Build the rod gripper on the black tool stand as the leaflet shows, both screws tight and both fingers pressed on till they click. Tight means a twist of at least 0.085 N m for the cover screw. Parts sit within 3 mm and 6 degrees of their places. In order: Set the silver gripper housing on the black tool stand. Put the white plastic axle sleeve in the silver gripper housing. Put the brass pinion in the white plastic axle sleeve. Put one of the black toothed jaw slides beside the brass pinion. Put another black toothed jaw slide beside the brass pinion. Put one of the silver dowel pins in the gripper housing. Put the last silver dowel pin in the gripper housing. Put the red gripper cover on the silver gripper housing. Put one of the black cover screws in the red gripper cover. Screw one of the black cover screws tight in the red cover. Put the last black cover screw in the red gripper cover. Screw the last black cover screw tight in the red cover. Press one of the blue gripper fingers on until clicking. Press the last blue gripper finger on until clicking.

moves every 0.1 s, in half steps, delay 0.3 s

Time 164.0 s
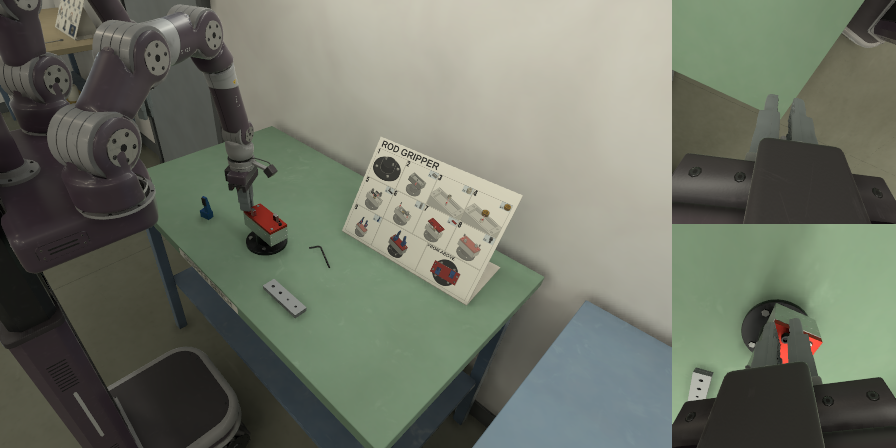C538 R442675487500600500509500600013e432552464 L363631539500600499455500411014e352516502

R501498496500482500500
R499498502500568500487
R497498505500608500500
R498500507499618498500
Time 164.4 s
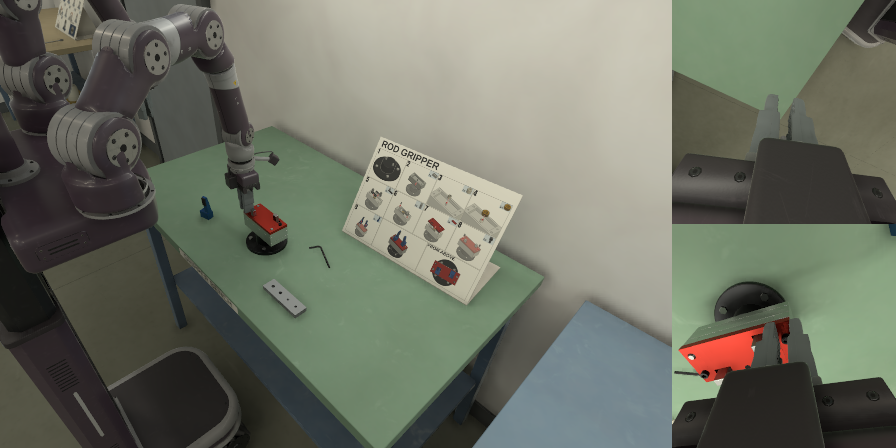C538 R443675486500600500440500580013e433552463 L363631539500600499455500411014e352516502

R500500506499618498500
R502500506500618500500
R503500505502616499500
R505500505502616499500
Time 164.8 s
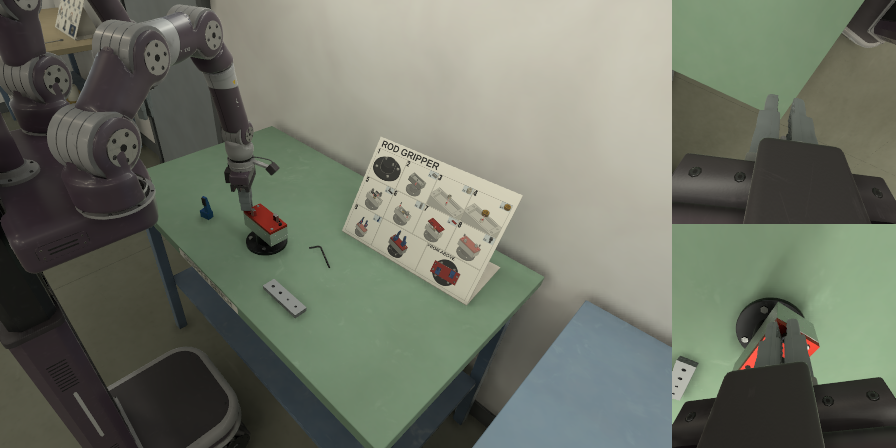C538 R442675487501600500515500599008e432552464 L363631539500600499455500411014e352516502

R507500504500616500500
R507500502499616498500
R508500500499616498500
R508500500502600499500e507498504 Le499500498
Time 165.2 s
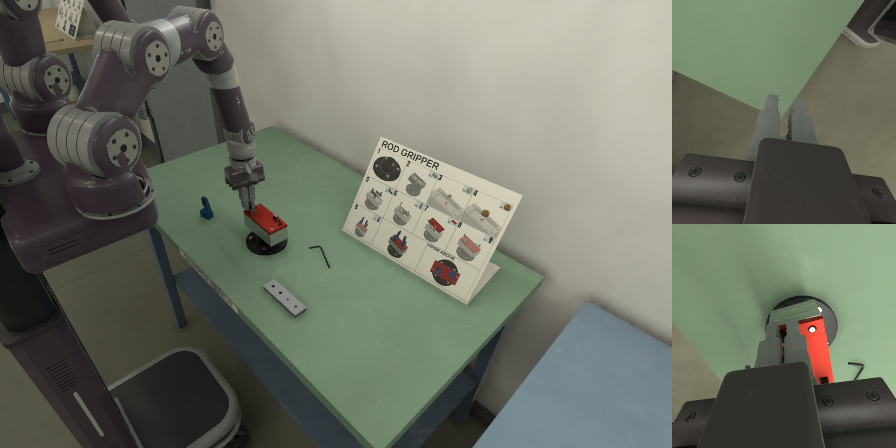C538 R443675489500600500586500551008e432553464 L363631539500600499455500411014e352516502

R502500499502518499500
R496500499502430499510
R494500500502390499505
R493500496500382500500
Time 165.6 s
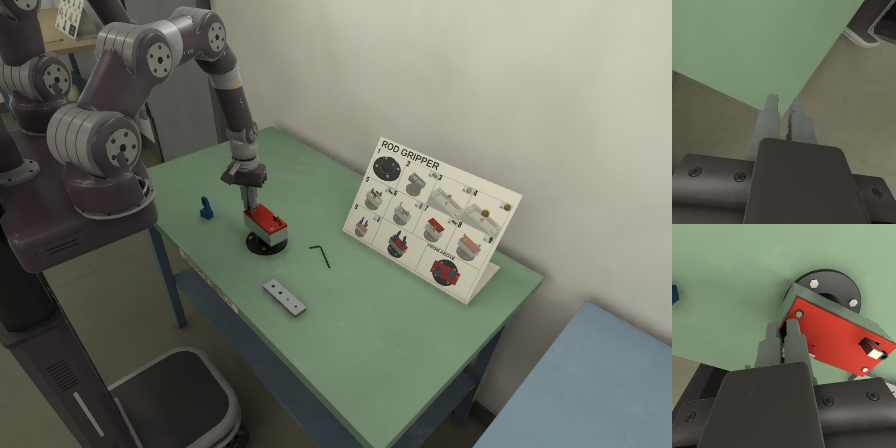C538 R444675489500600499598500480008e434553464 L363631539500600499455500411014e352516502

R492498494500382500500
R494498491500384500500
R495498491501384502500
R497498490501384502500
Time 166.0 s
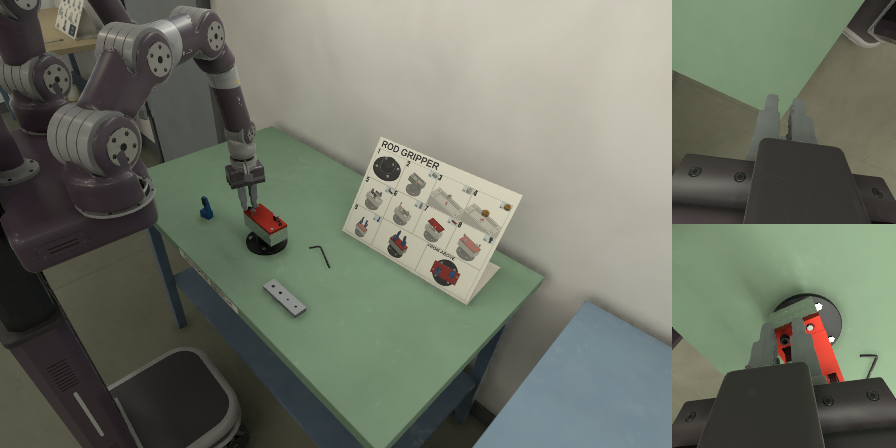C538 R443676489500600500583500556018e433553465 L363631539500600499455500411014e352516502

R499498490502384499500
R499498488502384499500
R501498487500384500500
R504498491501400502500
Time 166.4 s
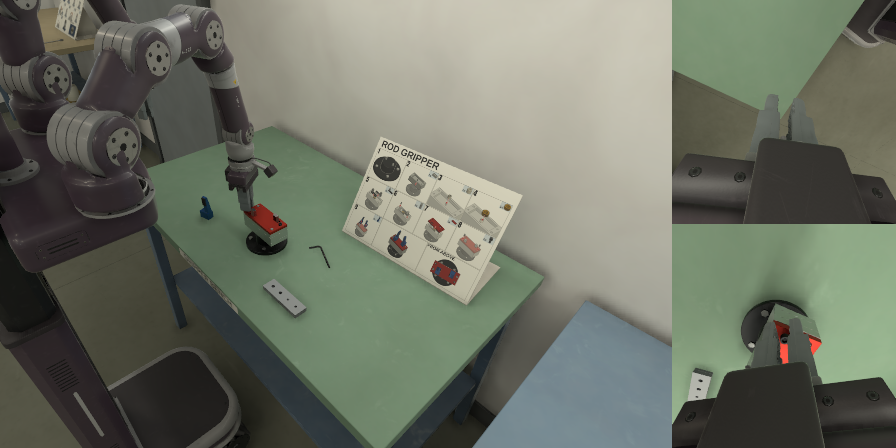C538 R442675488500600500509500600013e432553464 L363631539500600499455500411014e352516502

R501498498500482500500
R497500503500570500487
R497500505500608500500
R500498506500616500500
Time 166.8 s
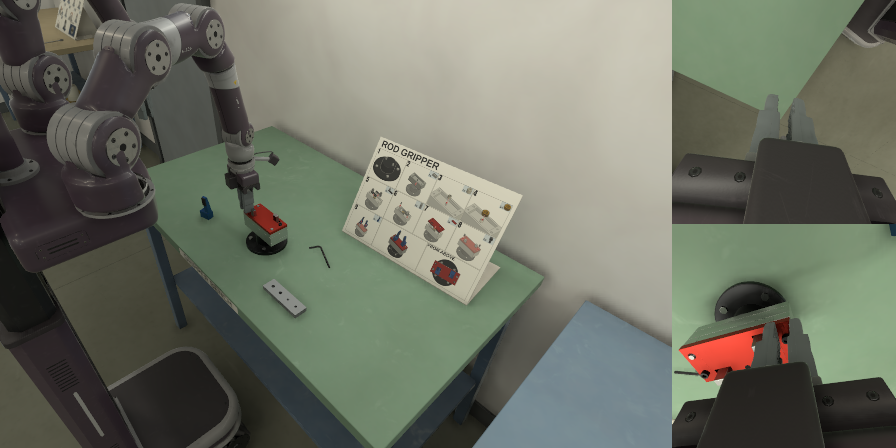C538 R443675486500600500440500580013e433552464 L363631539500600499455500411014e352516502

R502498506499618498500
R502498506499618498500
R503498505500616500500
R505498505502616499500
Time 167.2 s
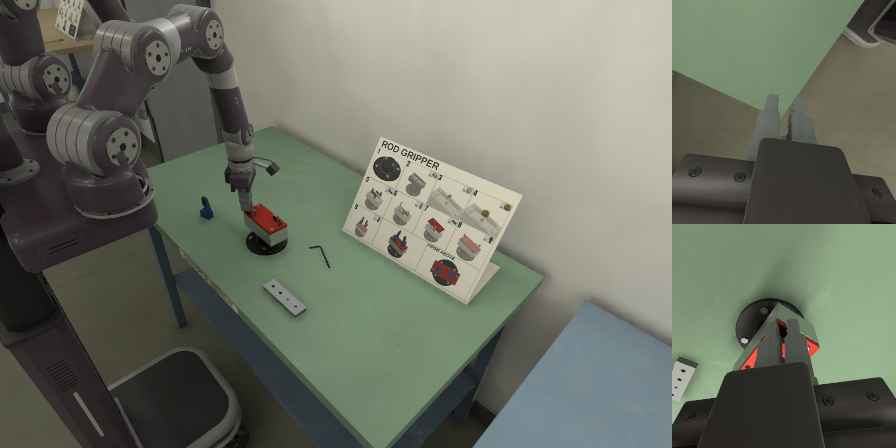C538 R442675487500600500515500599008e433552464 L363631539500600499455500411014e352516502

R507498502501616498500
R509498502499616498500
R508498500500616500500
R508498498502608499500
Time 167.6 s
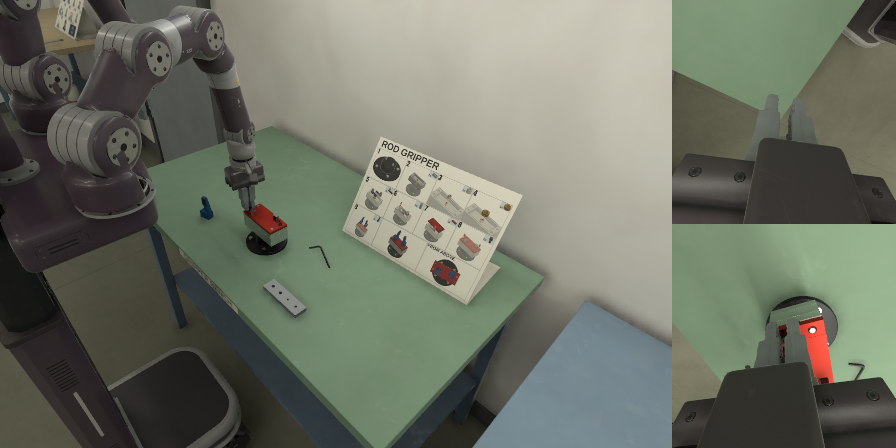C538 R443676489500600500586500551008e433553464 L363631539500600499455500411014e352516502

R506498498501566498500
R504498499499522498500
R502498499500504500500
hold
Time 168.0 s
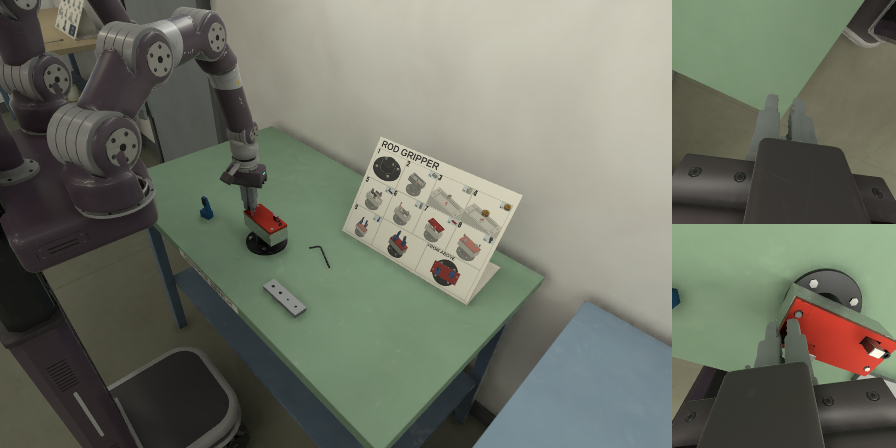C538 R445676489500600500596500473008e434553464 L363631539500600499455500411014e352516502

hold
R498498499502450499510
R494498500502400499505
R493498498500384500500
